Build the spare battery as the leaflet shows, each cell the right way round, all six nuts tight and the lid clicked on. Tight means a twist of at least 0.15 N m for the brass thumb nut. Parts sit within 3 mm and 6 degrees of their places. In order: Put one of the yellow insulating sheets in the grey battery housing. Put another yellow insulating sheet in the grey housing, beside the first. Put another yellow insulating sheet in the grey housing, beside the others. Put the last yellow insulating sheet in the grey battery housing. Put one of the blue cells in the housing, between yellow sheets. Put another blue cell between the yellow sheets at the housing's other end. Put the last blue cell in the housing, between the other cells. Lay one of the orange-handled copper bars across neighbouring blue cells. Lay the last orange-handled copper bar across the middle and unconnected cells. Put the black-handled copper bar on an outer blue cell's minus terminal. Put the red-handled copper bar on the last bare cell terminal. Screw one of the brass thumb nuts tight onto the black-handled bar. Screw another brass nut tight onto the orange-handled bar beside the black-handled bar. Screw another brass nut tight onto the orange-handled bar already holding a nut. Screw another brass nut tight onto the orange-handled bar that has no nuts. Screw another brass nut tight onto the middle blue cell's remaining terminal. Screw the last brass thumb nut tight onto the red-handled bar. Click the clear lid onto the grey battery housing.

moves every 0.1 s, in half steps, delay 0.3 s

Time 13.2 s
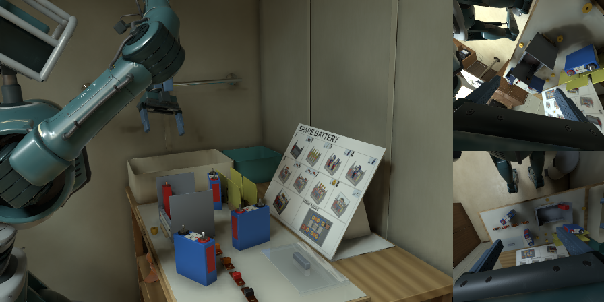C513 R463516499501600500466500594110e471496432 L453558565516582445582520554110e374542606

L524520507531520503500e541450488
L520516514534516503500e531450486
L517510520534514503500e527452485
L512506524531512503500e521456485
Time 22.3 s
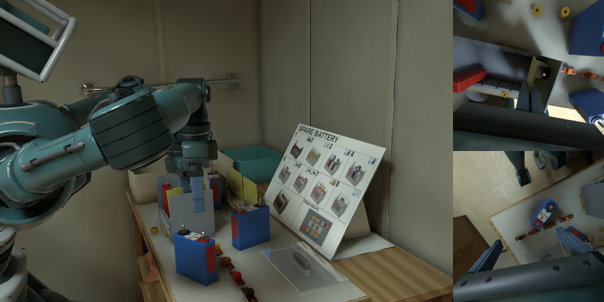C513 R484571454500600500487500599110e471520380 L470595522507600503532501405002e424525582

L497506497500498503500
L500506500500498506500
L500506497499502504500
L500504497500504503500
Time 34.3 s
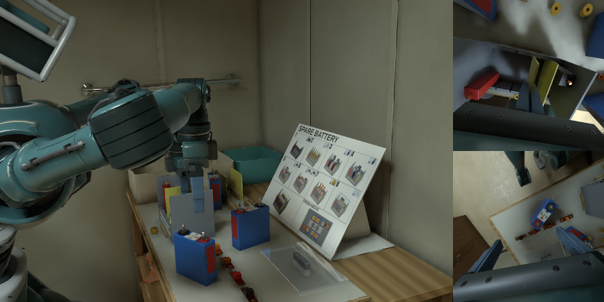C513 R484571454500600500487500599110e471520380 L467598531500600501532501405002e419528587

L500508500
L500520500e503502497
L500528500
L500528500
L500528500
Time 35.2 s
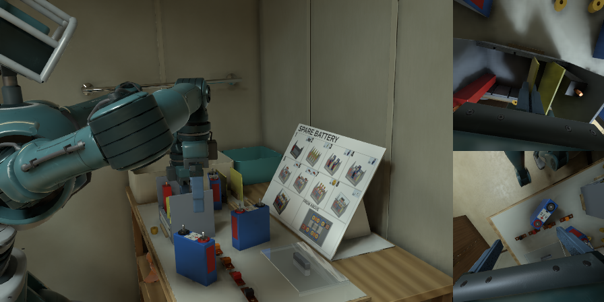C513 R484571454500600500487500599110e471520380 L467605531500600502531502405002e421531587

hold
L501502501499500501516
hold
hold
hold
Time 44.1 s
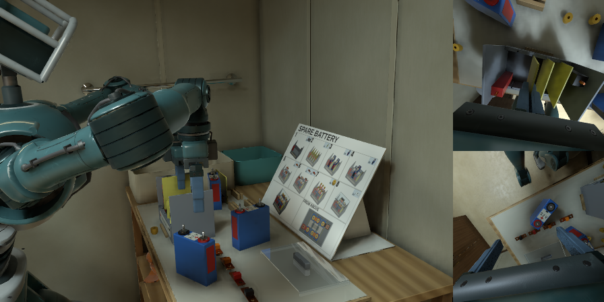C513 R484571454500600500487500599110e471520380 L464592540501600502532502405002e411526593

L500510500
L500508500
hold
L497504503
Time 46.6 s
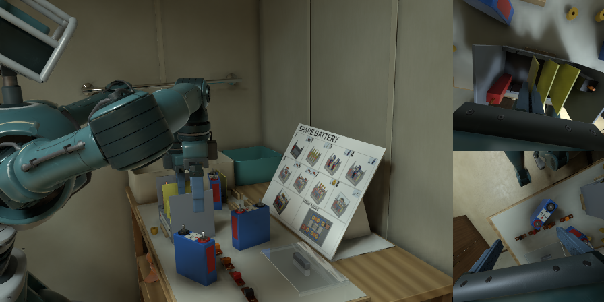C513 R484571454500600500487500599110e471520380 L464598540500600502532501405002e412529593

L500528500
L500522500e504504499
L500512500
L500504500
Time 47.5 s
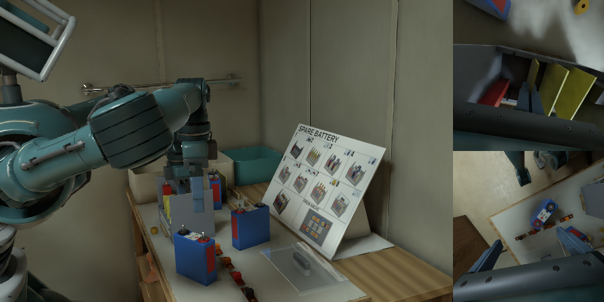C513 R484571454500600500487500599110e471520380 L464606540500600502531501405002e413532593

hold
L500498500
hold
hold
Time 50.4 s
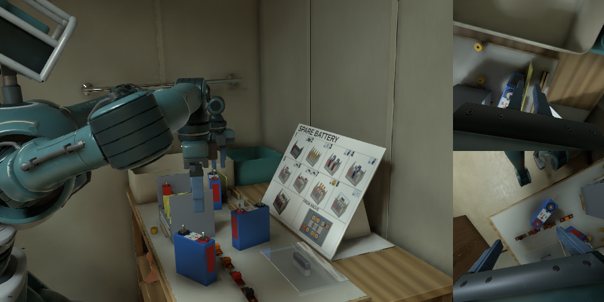C513 R484571454500600500487500599110e471520380 L490594598499600501595500533020e415532591

hold
L500512500e499498499
L500528500
L500540500501500499500
L499546501
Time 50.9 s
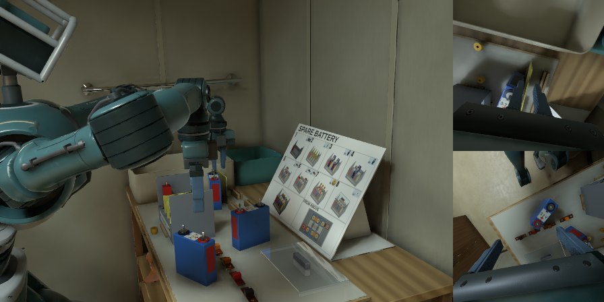C513 R484571454500600500487500599110e471520380 L490595598500600501595500532020e415532591

L499540501
L500530500
L501516499
L500506500
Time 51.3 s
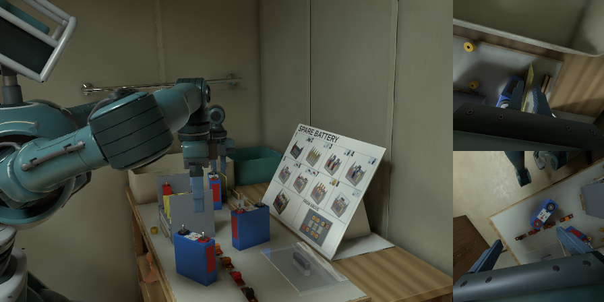C513 R484571454500600500487500599110e471520380 L490604598500600502595499532020e416536592

hold
L500500500500500500480
hold
hold
hold
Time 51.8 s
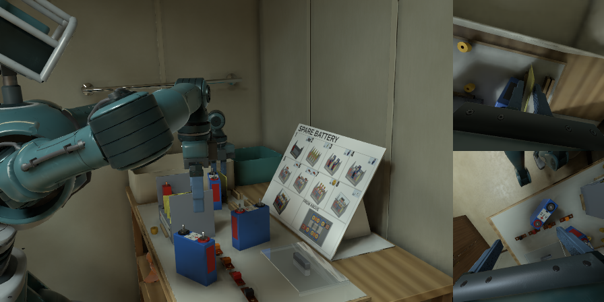C513 R484571454500600500487500599110e471520380 L490606598500600502595499532020e416537592

hold
hold
hold
hold
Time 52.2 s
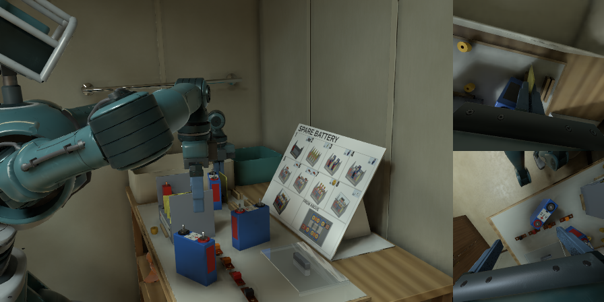C513 R484571454500600500487500599110e471520380 L490606598500600501595499532002e416537592

L500482500
L500462500
L500434500e493466498
L500414500e494460497
L501402499e496458493
L499400496500504500500e497458491
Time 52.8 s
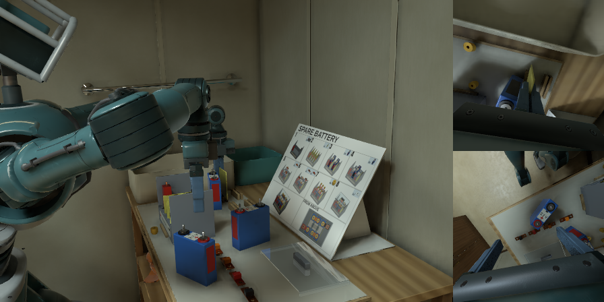C513 R484571454500600500487500599110e471520380 L490598598500600502595499532002e415533592

L492404480500520500500e487458496
L481416460500540500500e479460501
L467442437499562501500e467470509
L457466419499580501500e466480514
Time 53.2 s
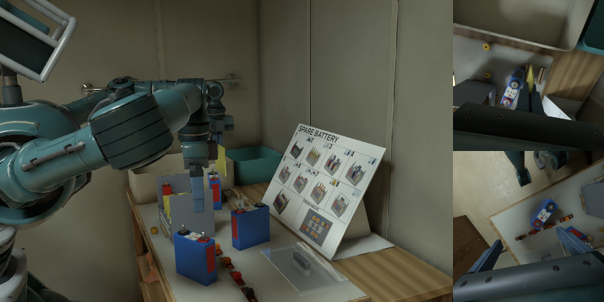C513 R484571454500600500487500599110e471520380 L489579597501600502596499529002e414526591

L453478412500586500500e466486514
L453480409500588500500e473490510
L455482407499590501500e482492507
L455486407499590501500e490496504
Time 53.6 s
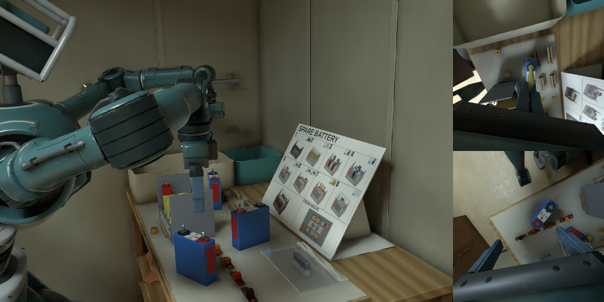C513 R484571454500600500487500599110e471520380 L480567579501600502596500471002e406519593

L454498410499586501500e494498503
L456516417499580501500e500502500
L471552444499554501500
L486584472499526501500
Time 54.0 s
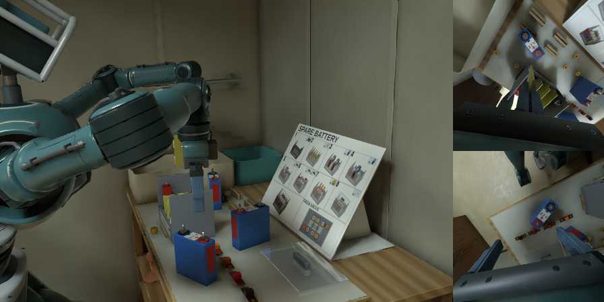C513 R484571454500600500487500599110e471520380 L471565562501600502563501422002e403517594

L496598490497510500500
L497594497e507534507
L499570499
L500542500
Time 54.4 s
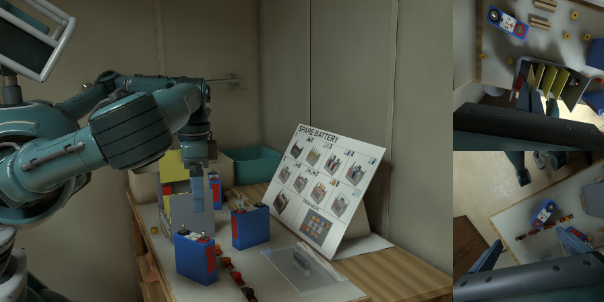C513 R484571454500600500487500599110e471520380 L466581552500600502532501405002e404524596

L500522500
L500508500
L500502500
hold
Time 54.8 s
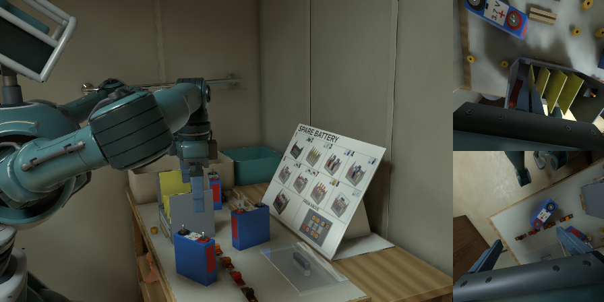C513 R484571454500600500487500599110e471520380 L466592552501600501532501405002e405528596

hold
L500500500
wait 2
L499502499504498493500
L496506496507498487500
L497508497
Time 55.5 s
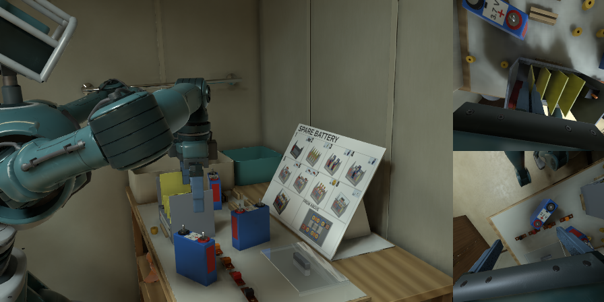C513 R484571454500600500487500599110e471520380 L466592552501600501532501405002e405528596

L500508500500500497500
L500506500
L499504501
hold
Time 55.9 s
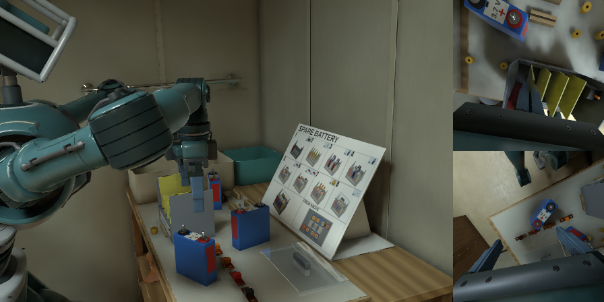C513 R484571454500600500487500599110e471520380 L465594551507600504533502405002e404528597

L499504504
L496504507
L496504507
L496506501
L494506497
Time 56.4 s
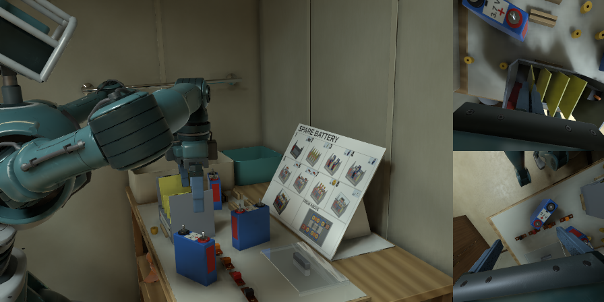C513 R484571454500600500487500599110e471520380 L465594551506600503533501406002e403529597

L497506497501498504500
L501506499500498506500
L500506497499502504500
L501504496497504503500
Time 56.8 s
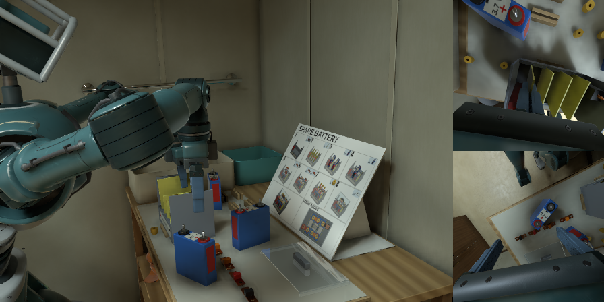C513 R484571454500600500487500599110e471520380 L464595552507600504533501406002e403529598

L501506496497506503500
L501506496
L503506500497500506500
L504508501497498508500
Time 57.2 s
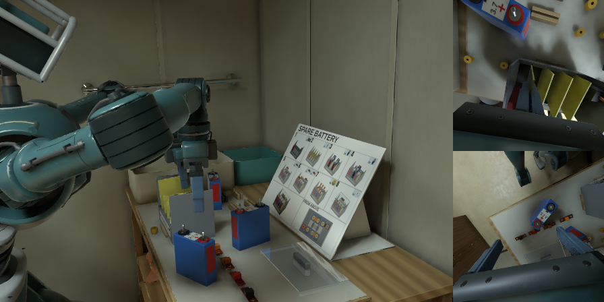C513 R484571454500600500487500599110e471520380 L465596551505600504532502405002e405529597

L504506501497498506500
hold
hold
hold
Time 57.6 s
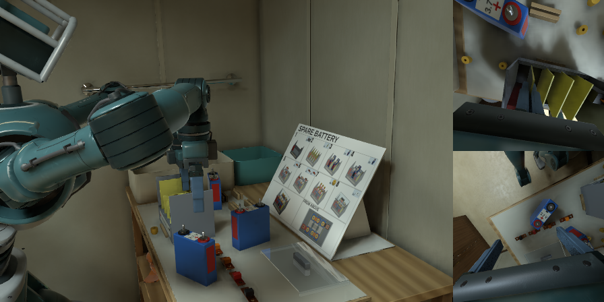C513 R484571454500600500487500599110e471520380 L465598551500600502532502405002e406530596

L500510500
L500520500
L500528500
L500530500e504504499
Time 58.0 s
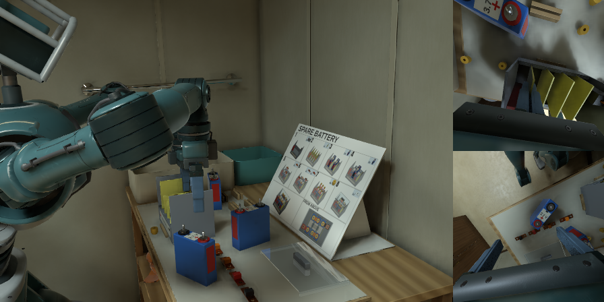C513 R484571454500600500487500599110e471520380 L466598552500600502532502405002e406531596

L501528501
L501522501
L500514500
hold
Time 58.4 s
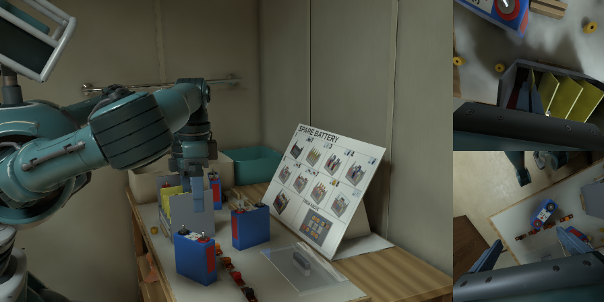C513 R484571454500600500487500599110e471520380 L466605552500600502532501405002e407532596

hold
L500504500500500500516
hold
hold
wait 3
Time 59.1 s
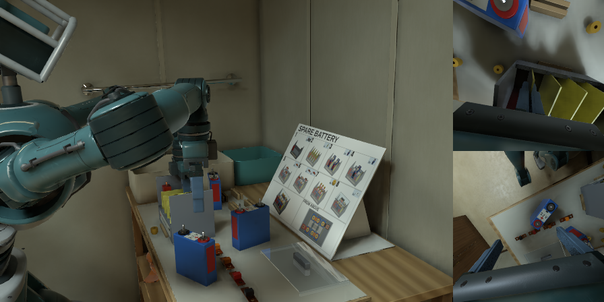C513 R484571454500600500487500599110e471520380 L466606552501600502532502405002e408533596

hold
hold
hold
hold
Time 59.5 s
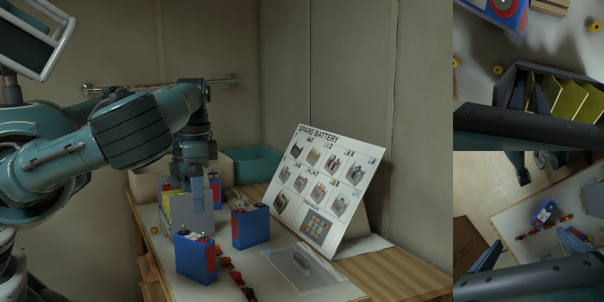C513 R484571454500600500487500599110e471520380 L466606552501600502532502405018e408533596

R503490494500502500500 L500484500
R504482484500506500500 L500464500
R513488462499516499500 L501440499
R523500438499526499500 L503420497500496500500
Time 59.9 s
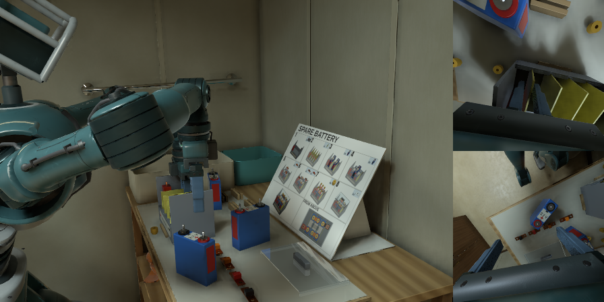C513 R484570454500600500487500599110e471520380 L466606552500600502532502405018e408533596

R529508424500530500500 L513412487500486500500e504458487
R529508418500532500500 L524412476500474500540e519454476
R528508423500532500500 L542430460500456500540e541462462
R525508431500530500500 L554454444499440501540e559468448
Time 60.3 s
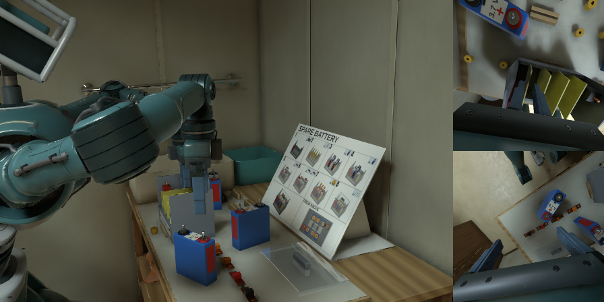C513 R488569442500600500505500600110e465524370 L467589550501600502537501407018e407526595

R520506449497522500500 L564478434499430501540
R513504468497514500500 L567496432500426500540
R507502485 L569506430500424500540
L569508430500424500540e563494422
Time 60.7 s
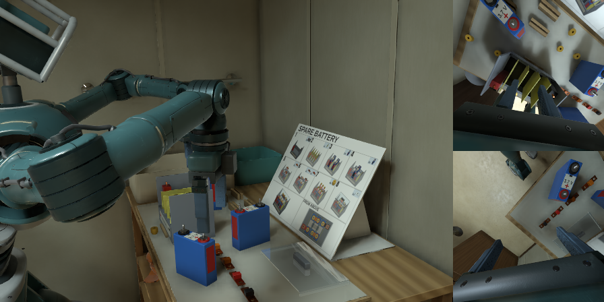C513 R494570427500600500526500597110e458530362 L478578539500600502572501430050e418519585

L570510432500424500540e559498417
L569510433501424499533e555504413
L567510432501422499500e551512409
L567512432501424499500e545520403
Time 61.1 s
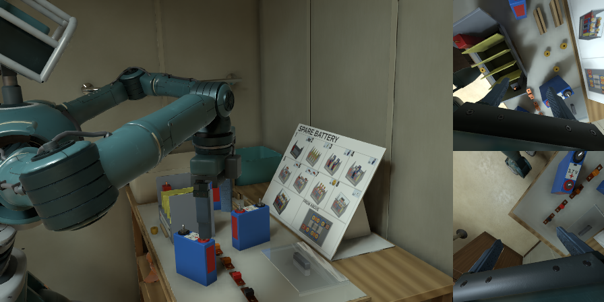C513 R495571425500600500529500596110e457531361 L492579525500600502597501475081e430518572

L562522440499432499500e538528410
L550534451499444499500
L530536474500466500500
L513532490501488499500
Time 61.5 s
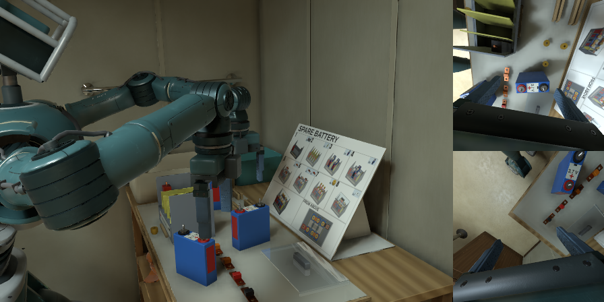C513 R495571425500600500529500596110e457531361 L508582508500600502593499538110e443522546

L504520499
L500510500
L500504500500500500500
hold
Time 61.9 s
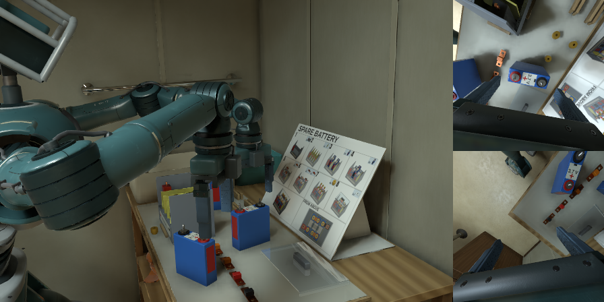C513 R495571425500600500529500596110e457531361 L512588504500600502586499552110e446528539

hold
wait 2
L500516503
L500536503
R500500500 L499550501
